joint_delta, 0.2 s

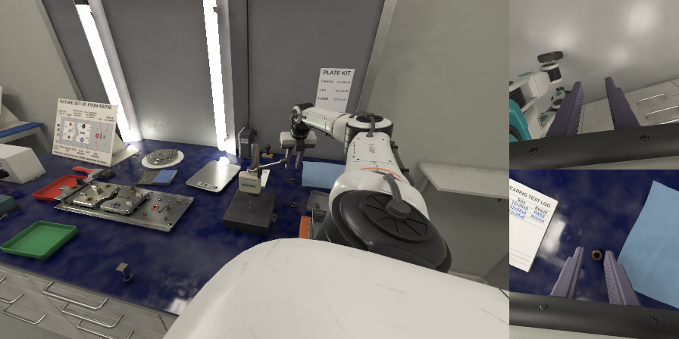R joints 98 97 -106 46 -89 68 14, 234 -860 74, 12 -25 -96, -90 -43 0, 33. L joints 111 61 -92 125 107 -97 154, 351 238 204, 0 0 -100, 100 -3 0, 35. Torso joints 397. Base. Head -69 32. Camera 103 -84 529, 31 -79 -52, -93 -36 0

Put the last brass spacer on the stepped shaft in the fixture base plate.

R485494469487537476503500 B500500500 E501500
